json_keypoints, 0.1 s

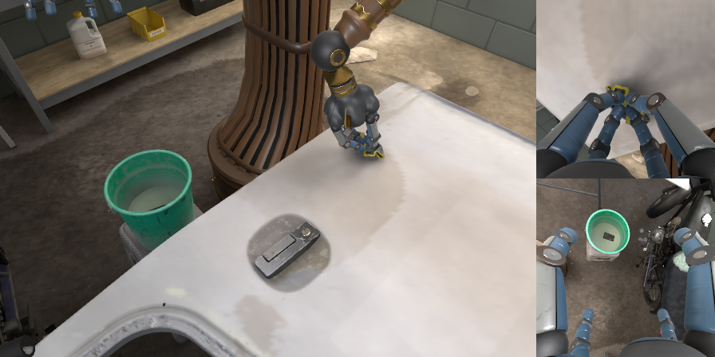R 637 35 1153, 29 38 -88, 76 -65 -3, 195, tips 0 -110 179, 109 0 179, 0 109 179, -109 0 179. L 251 688 889, -27 27 -93, 96 -5 -29, 7, tips 0 13 180, 15 -1 181, 0 -14 181, -12 0 180. Camera 908 1099 1599, -42 -52 -75, -75 66 -4
{"right": {"points": [602.3, -10.4, 1258.5, 555.7, 105.4, 1156.4, 719.0, -35.0, 1149.9], "thumb": [0.0, -109.6, 178.9], "index": [109.4, -0.1, 179.0], "middle": [0.0, 109.4, 179.0], "ring": [-109.4, -0.1, 179.0]}, "left": {"points": [283.3, 656.2, 1000.5, 264.4, 687.6, 885.4, 238.4, 688.8, 893.2], "thumb": [0.0, 13.1, 180.5], "index": [14.9, -0.8, 181.0], "middle": [-0.1, -13.6, 180.6], "ring": [-11.6, -0.1, 180.4]}}

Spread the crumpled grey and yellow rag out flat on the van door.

{"right": {"points": [602.3, -10.4, 1258.3, 555.8, 105.5, 1156.3, 719.0, -34.9, 1149.9]}, "left": {"points": [283.3, 656.2, 1000.4, 261.0, 687.8, 886.4, 241.9, 688.7, 892.2], "thumb": [0.0, 5.1, 178.5], "index": [11.9, 0.2, 179.0], "middle": [-0.1, -4.6, 180.6], "ring": [-2.6, -0.1, 180.4]}}
